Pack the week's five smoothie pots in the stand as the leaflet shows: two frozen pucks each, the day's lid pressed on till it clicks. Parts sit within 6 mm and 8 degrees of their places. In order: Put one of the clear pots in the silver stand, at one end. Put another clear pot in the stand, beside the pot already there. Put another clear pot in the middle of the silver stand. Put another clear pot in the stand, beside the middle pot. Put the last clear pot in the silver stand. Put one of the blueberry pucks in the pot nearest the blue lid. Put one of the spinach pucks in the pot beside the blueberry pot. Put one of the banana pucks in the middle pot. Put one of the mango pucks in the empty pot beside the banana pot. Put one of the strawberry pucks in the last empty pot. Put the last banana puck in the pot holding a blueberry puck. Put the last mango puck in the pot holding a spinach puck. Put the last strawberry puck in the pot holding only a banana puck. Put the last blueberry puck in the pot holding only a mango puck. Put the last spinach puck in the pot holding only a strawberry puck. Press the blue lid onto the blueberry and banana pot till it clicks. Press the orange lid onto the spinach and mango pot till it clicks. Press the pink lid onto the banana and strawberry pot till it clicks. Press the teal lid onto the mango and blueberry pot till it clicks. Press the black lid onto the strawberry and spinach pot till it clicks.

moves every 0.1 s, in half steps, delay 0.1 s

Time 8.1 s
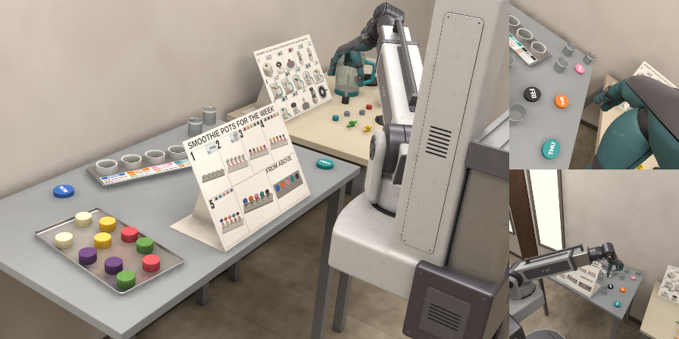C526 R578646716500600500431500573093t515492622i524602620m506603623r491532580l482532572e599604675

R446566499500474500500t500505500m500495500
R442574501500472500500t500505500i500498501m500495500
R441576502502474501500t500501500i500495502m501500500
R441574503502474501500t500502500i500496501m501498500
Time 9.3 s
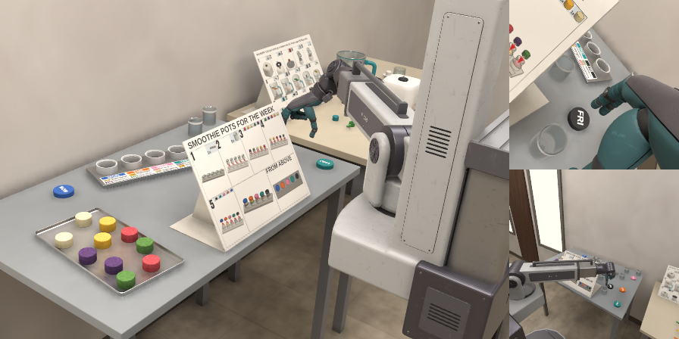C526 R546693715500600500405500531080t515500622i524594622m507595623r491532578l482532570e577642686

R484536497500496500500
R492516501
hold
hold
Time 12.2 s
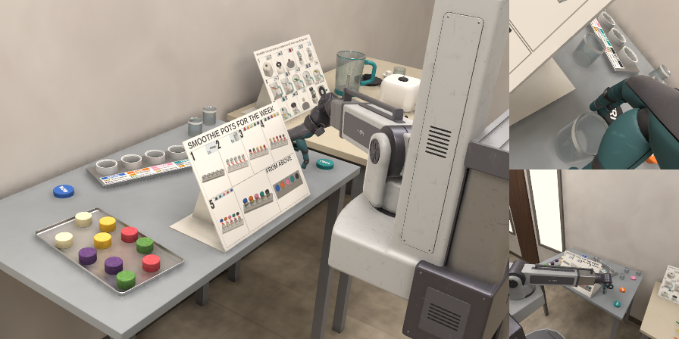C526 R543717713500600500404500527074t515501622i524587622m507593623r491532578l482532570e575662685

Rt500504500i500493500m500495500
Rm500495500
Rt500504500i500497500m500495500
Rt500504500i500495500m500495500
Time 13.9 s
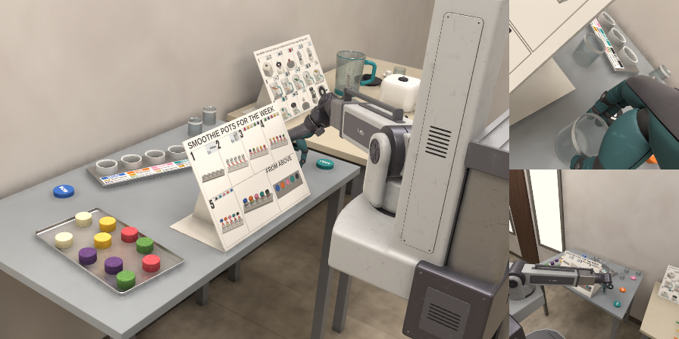C526 R543717713500600500404500527046t515514622i524574623m506575623r491531577l482532568e575662685

R499496502r500499496l502500496
R499480502500498500500r500499496
R500458503500496500500t501515497m500492497r500499496l501499496
R499432504500494500500r500499496l500499496
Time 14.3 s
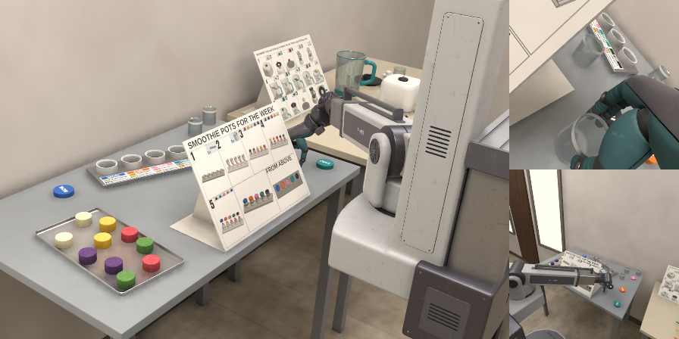C526 R543715713500600500404500526045t515513623i524574623m506574623r491530573l484531563e575660685

R494418510500492500500
R478424523500488500500m500492498r500499496l500500498
R461440538498484499500r500499496l500501498
R449460551498478499500
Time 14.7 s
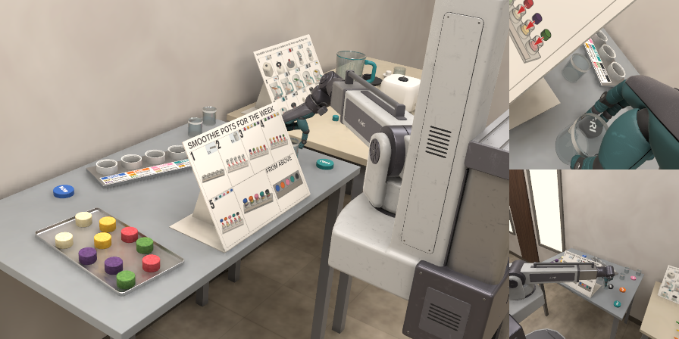C526 R541699715500600501402500520045t515513622i524574623m506574623r491529569l484530559e574647689

R441478558499474502500r500500496l500501499
R434490560499474502500
R429494560500476500500
R426494561502478501500
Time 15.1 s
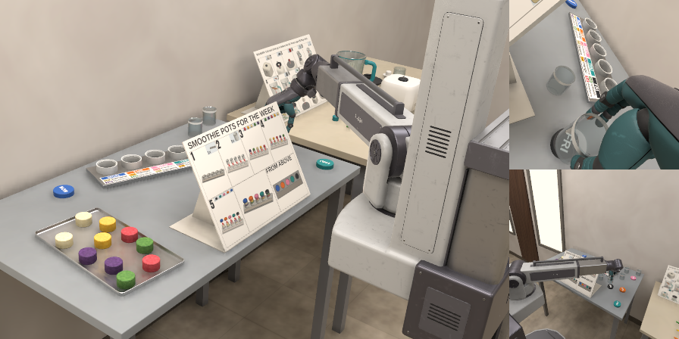C526 R529693727500600499400500502045t515513622i524574623m506574623r492528566l483531557e563642706

R429492563502476501500r500501497
R432490563502476501500
R437490560500478500500
R452492546500484500500
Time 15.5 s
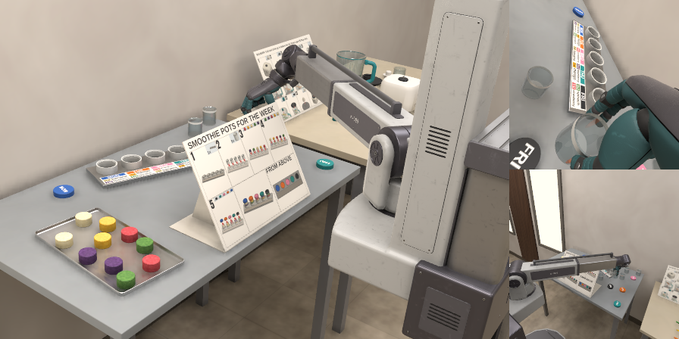C526 R514691740500600500401500484045t515513622i524574623m506574623r492529565l483531556e548641725

R471496528502490501500
R487498513
hold
hold
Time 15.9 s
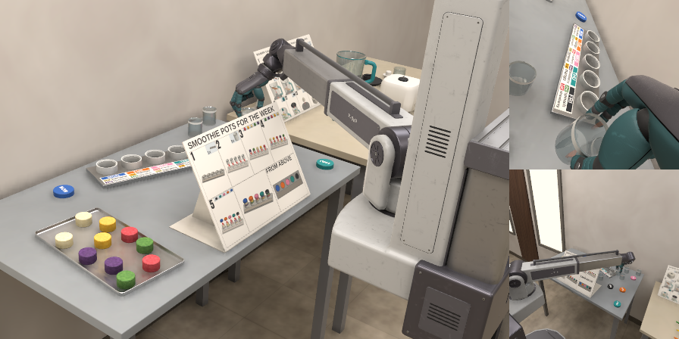C526 R507690747500600500403500476045t515513622i524574623m506574623r492529564l483531556e541640734

hold
R499500502
hold
R498500499
B500499500
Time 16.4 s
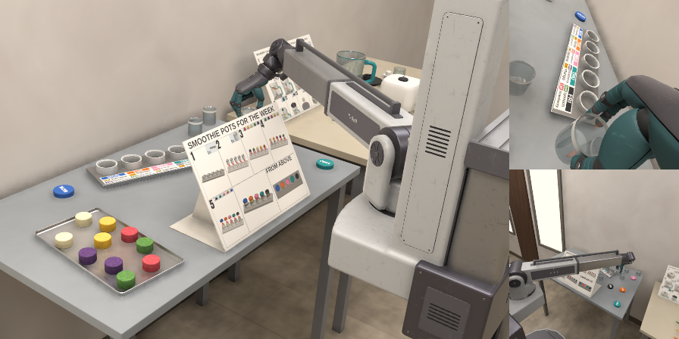C526 R506690748500600500403500476045t515513622i524574623m506574623r492529564l483531556e541640734

R498500496 B501498500
R499500494 B501498500
R498500493 B502497500
R496500492 B502496500
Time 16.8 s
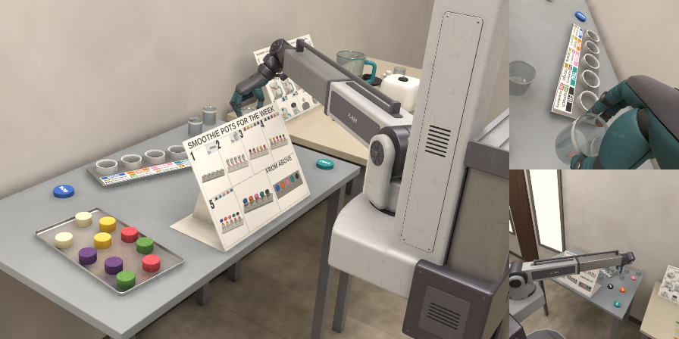C526 R507690747500600500403500476045t515513622i524574623m506574623r492529564l483531556e541640734

R496500492 B502495500
R497500487 B502495500
R497500487 B503495500
R496500486 B503494500
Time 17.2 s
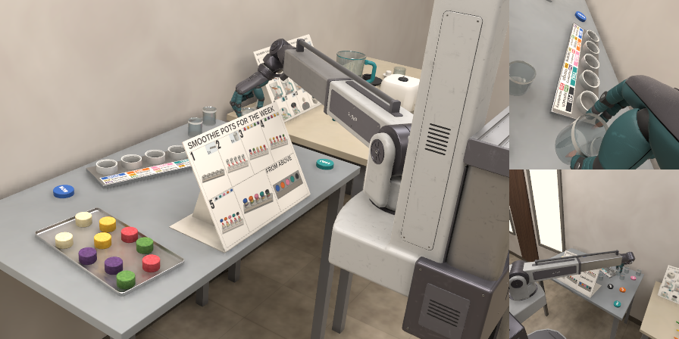C526 R507690747500600500403500476045t515513622i524574623m506574623r492529564l483531556e541640734

R494500485 B503493500
R496498483 B504492500
R496500483 B504492500
R494500482i498490498 B504491500
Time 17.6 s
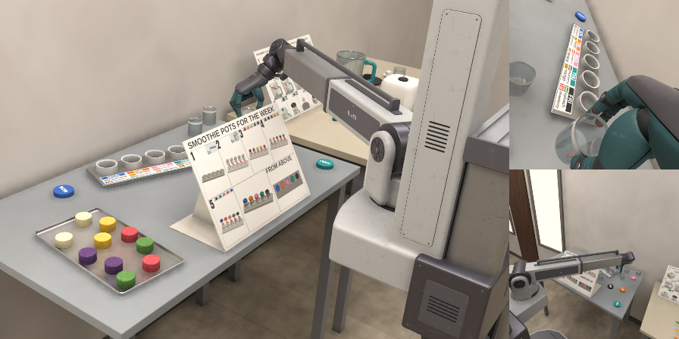C526 R506690747500600500403500476045t515513622i524574623m506574623r492529564l483531556e541640734

R495500478 B504490500
R497500479 B505490500
R495500478 B505490500
R494500476 B505489499
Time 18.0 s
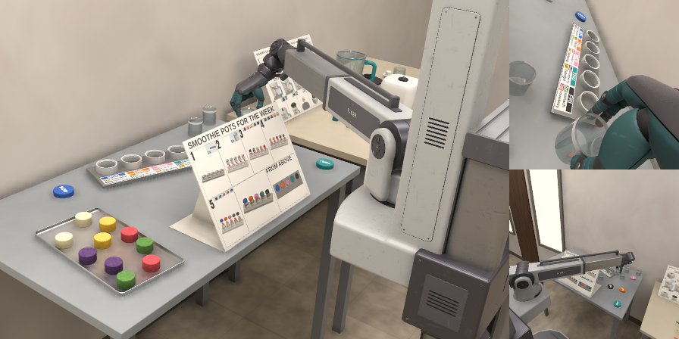C526 R506690747500600500403500476045t515513622i523574623m506574623r492529564l483531556e541640734

R493500474 B505488499
R493500474 B506488500
R493500474 B506488500
R492500472 B506487500
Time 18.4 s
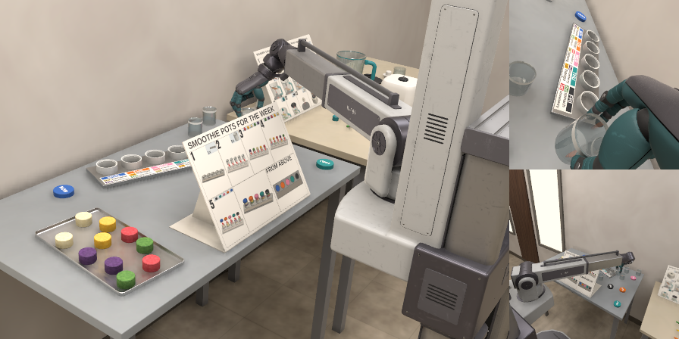C526 R506690747500600500403500476045t515513622i523574623m506574623r492529564l483531556e542640734

R495500472 B506487500
R493500471 B507486500
R492500470 B507486500
R493500471 B506486500
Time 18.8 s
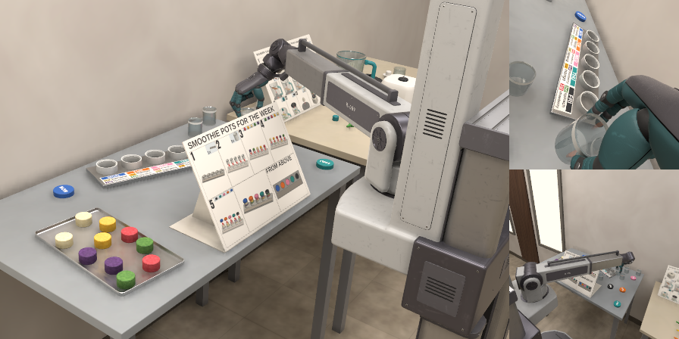C526 R506690747500600501403500476045t515513622i523574623m506574623r492529564l483531556e542640734

R493498468 B507486500
R493500468 B507485500
R491502467 B507485500
R494500466 B507485500
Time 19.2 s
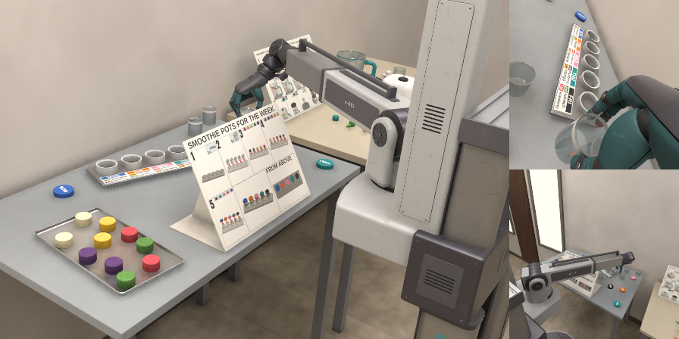C526 R506690747500600500403500476045t515513622i523574623m506574623r492529564l483531556e542640734

R491498467 B507485500
R491500467 B508484500
R491500467 B508484499
R491500467 B507484499
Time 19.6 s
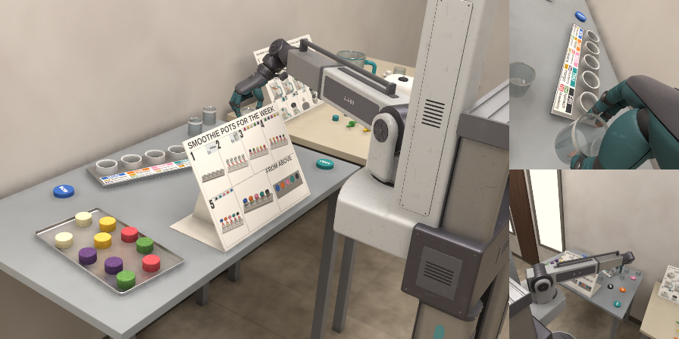C526 R506690747500600501403500476045t515513622i523574623m506574623r492529564l483531556e543640734

R493500465 B507484500
R494500466 B508484500
R493500465 B508484500
R491500467 B507484500
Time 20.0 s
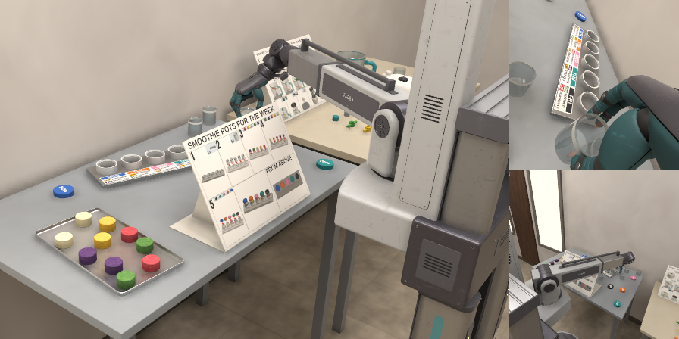C526 R506690747500600501403500476045t515513622i523574623m506574623r492529564l483531556e544640735

R493500465 B507484500
R494500466 B507484500
R491500467 B508485500
R491500467 B508485500
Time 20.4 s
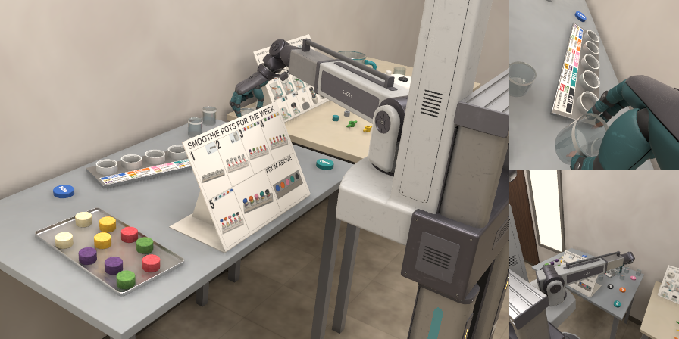C526 R506690747500600501403500476045t515513622i523574623m506574623r492529564l483531556e545640735

R490500468 B507485500
R493500468 B507485500
R494500469 B507485499
R493500468 B507485499
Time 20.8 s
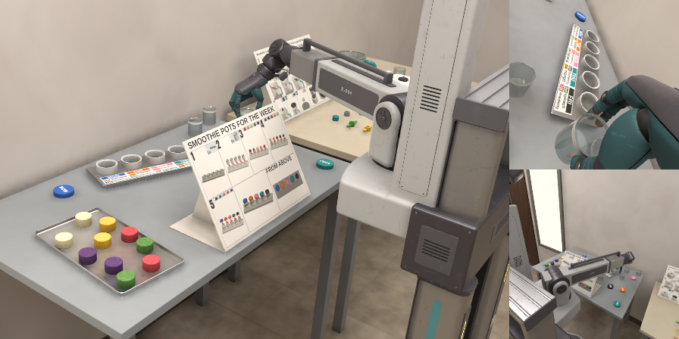C526 R506690747500600501403500476045t515513622i523574623m506574623r492529564l483531556e545640735

R494500469 B507486500
R493500471 B506486500
R491500470 B506486500
R493500474 B506487500
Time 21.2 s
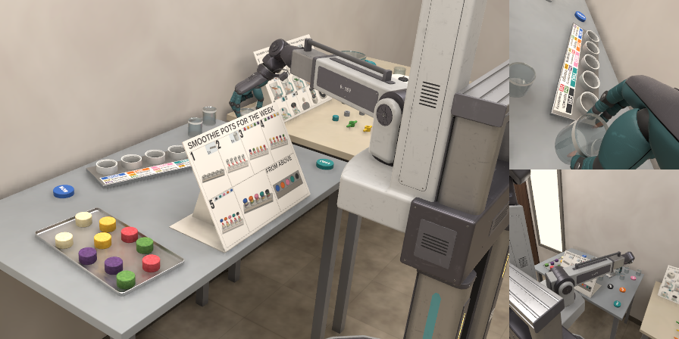C526 R506690746500600500403500476045t515513622i523574623m506574623r492529564l483531556e546640736

R493500474t500515497m501493499 B506487500
R493500474 B506488500
R494500476 B506489500
R494500476 B505489500
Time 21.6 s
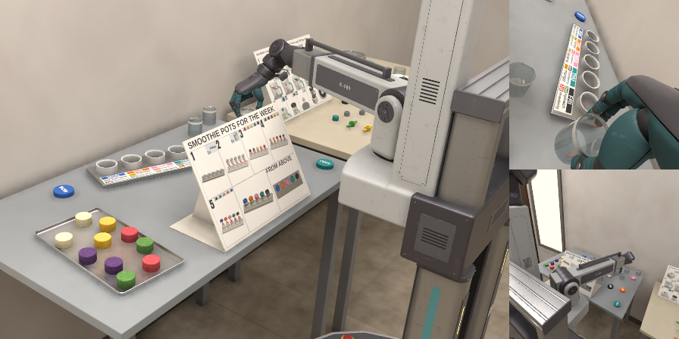C526 R506690747500600500403500476045t515514622i523574623m507574623r492529564l483531556e546640736

R495500478 B505489500
R497500479 B505489500
R495500481 B505490500
R495500481 B504491500
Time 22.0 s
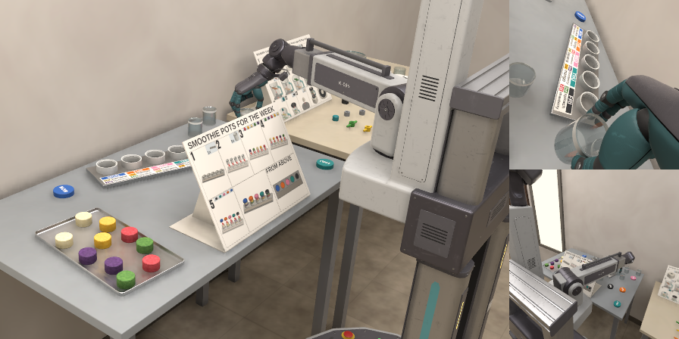C526 R506690747500600500403500476045t515514622i523574623m507574623r492529564l483531556e547640737

R494500482 B504491500
R496500483 B504492500
R496500486 B504493500
R496500486 B503493500
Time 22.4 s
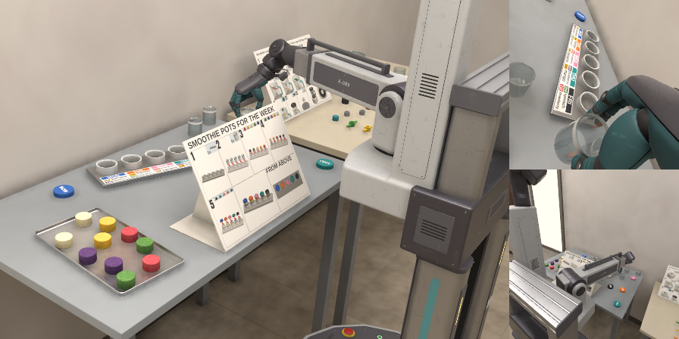C526 R506690747500600500403500476045t515514622i523574623m507574623r492529564l483531556e547640737

R496500486t502515497m500492498 B503493500
R499500489 B503494500
R498500490 B502495500
R496500492 B502496500
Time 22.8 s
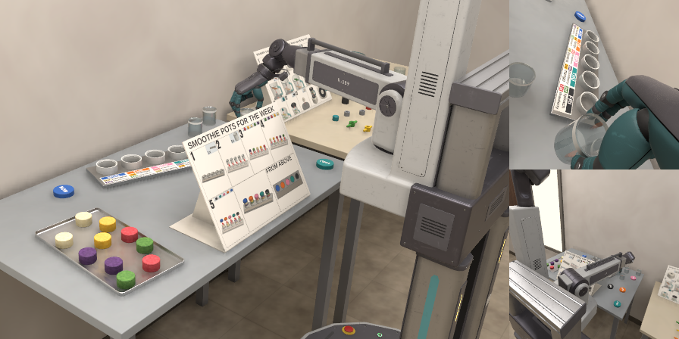C526 R506690747500600500403500476045t515514622i523574623m507574623r492529564l483531556e548640737

R498500493 B502497499
R498500496 B501497499
R497500497
R498500499 B501499500
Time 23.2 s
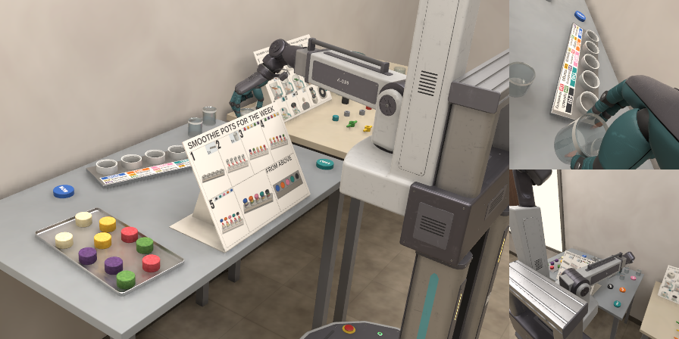C526 R506690747500600500403500476045t515513622i523574623m507574623r492529564l483531556e548640738

R498500499
hold
hold
hold
R483502502500494500500
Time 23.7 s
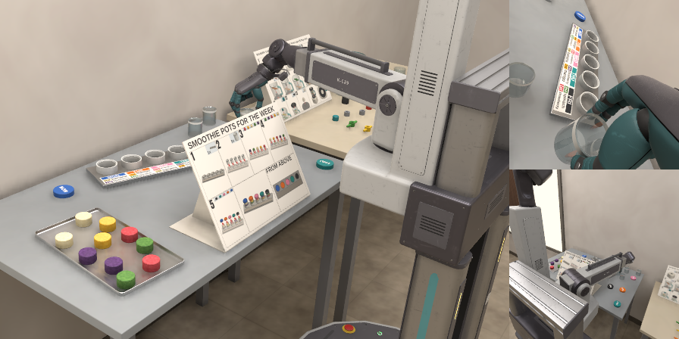C526 R506690747500600500403500476045t515513622i523574623m507574623r492529564l483531556e548640738

R464502499500486500500
R446504497500478500500
R434506495500474500500
R429510496500472500500
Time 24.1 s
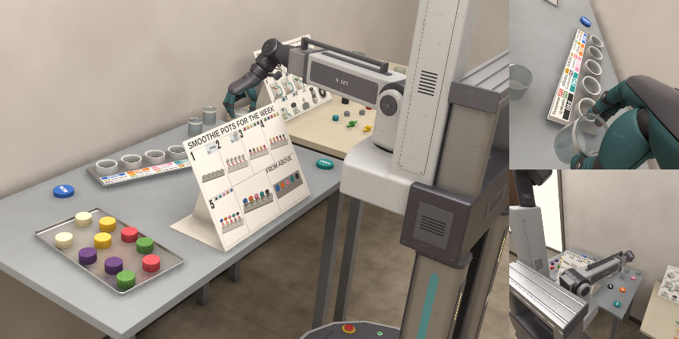C526 R499691746500600500406500467045t515513622i523574623m507574623r492529564l483531556e541640740

R430512497500472500500
R430510497499472502500
R427508497499472502500
R433512497500472500500
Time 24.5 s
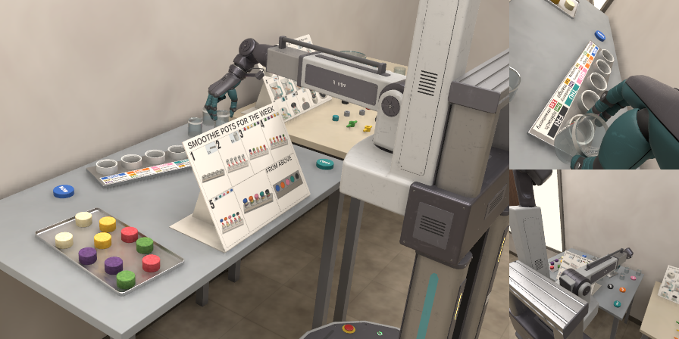C526 R484693745500600500415500448045t515513622i523574623m507574623r492529564l483531556e523642745

R443520494500474500500
R457538493499482502500
R468554492499488502500
R480546496500494500500
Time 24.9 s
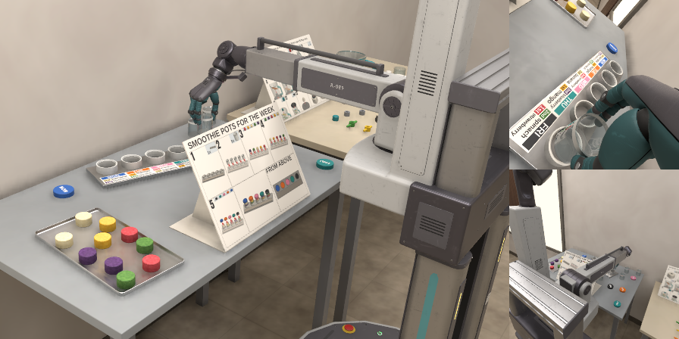C526 R471698743500600500426500433045t515513622i523574623m507574623r492529564l483531556e508647748

R489530501500496500500
R496514502
Rt503515497i499491499
hold
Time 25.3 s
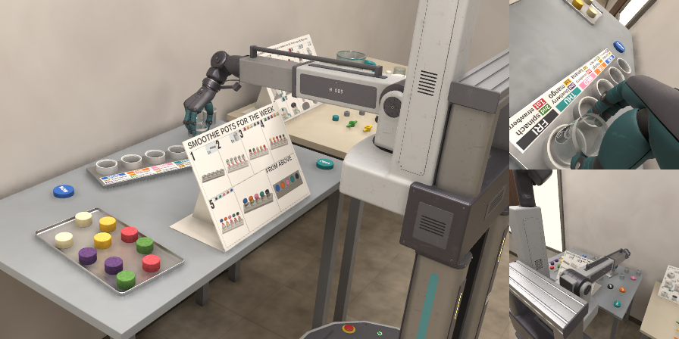C526 R468706743500600500428500430045t515513622i523574623m507574623r492529564l483531556e504653749

hold
hold
Rt500515497i499490499
hold
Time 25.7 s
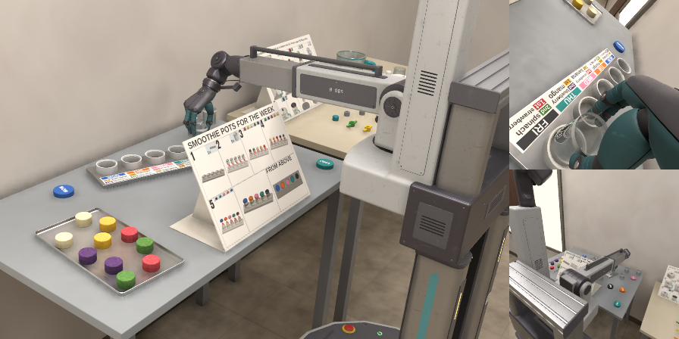C526 R468705743500600500428500430045t517514622i524574623m507574623r492529564l483531556e504653749

R500500503
hold
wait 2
R500502500
R500506500
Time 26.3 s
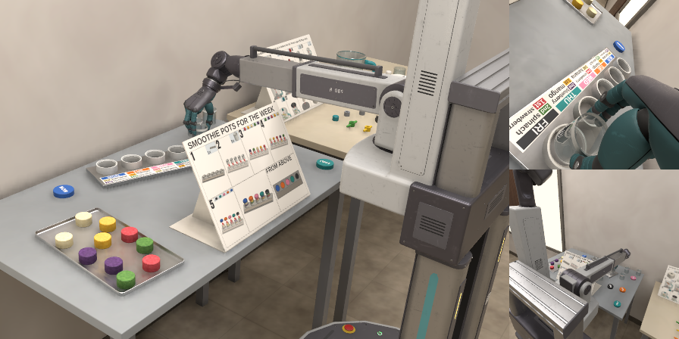C526 R468706743500600500428500430045t517514622i524574623m507574623r492529564l483531556e504653749

R500510500t499515497m499491497
R500510503
R500508503
R499508502
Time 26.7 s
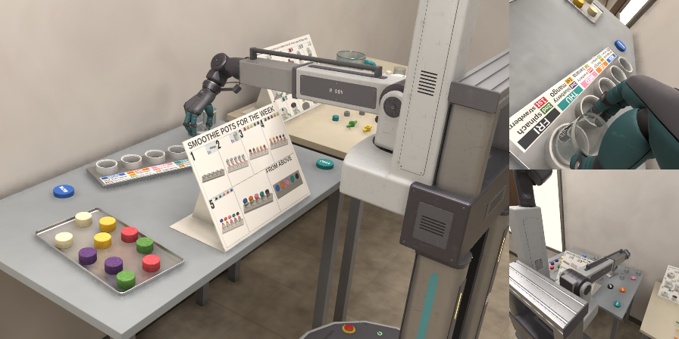C526 R468707743500600500428500430045t516514622i524574623m506574623r492529564l483531556e504655749

R499510502
R499510502
R499510502
R499510502
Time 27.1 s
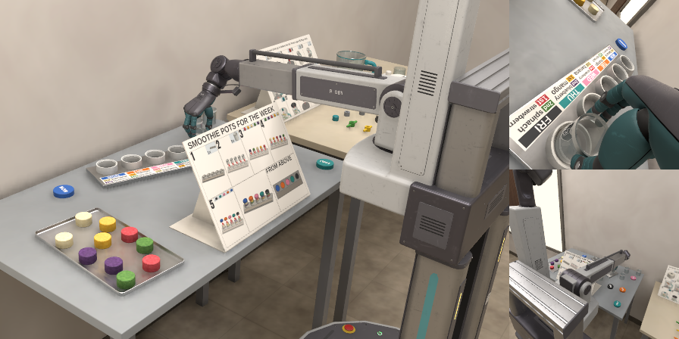C526 R468709743500600500428500430045t516514622i524574623m506574623r492529564l483531556e504656749

R500510503
R502510501
R500512500
R500512500
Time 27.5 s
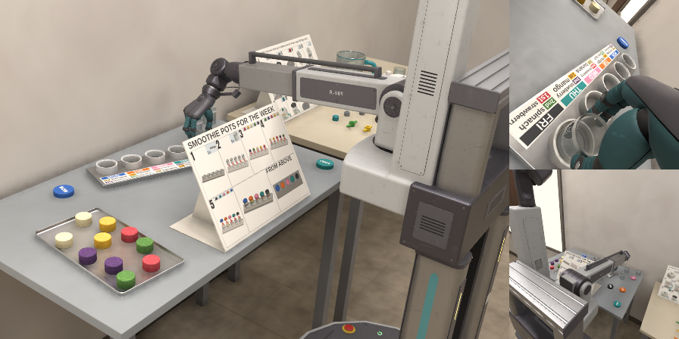C526 R468712743500600500428500430045t516514622i524574623m506574623r492529564l483531556e504658749

R500510500
R499500502
hold
hold
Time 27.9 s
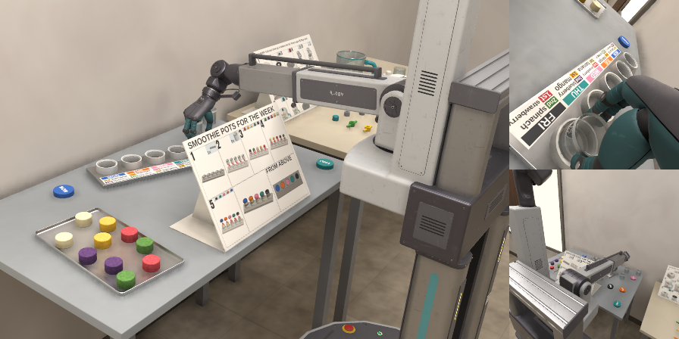C526 R468713743500600500428500430045t516514622i524574623m506574623r492529564l483531556e504659749

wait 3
Rt500512498i499491499m500493499
Rt500505499i499496499m500497499r500500499l501500500
Rt500499500i500501500m500501500r500499500l501500500
Rr499500500l500500501
Rt500499500i500501500m500501500r500501500l500500501
Rt500499500i500501500m500501500r500501500
Rt500498500i500502500m500502500r500500499
Rt499495500i500506500m500507500r500500502l500500502
Rt499492499i500511500m500510500r500499505l500500504
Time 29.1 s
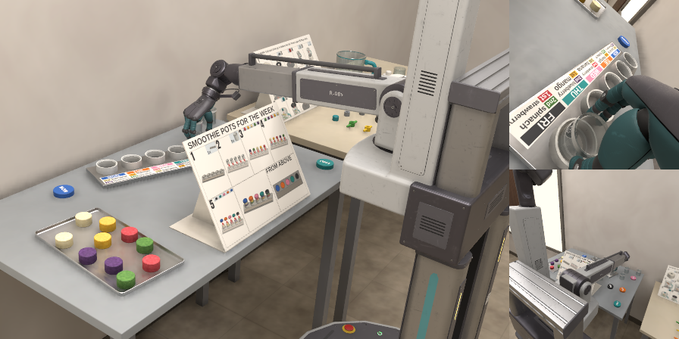C526 R468713743500600500428500430050t516511623i524577623m506576623r492529565l483531557e504659749

Ri500512500m500511500r500499506l500500509
Rt499497500r499502509l500499508
Rt500501500i500503500l500501508
Rt500502500r500502505
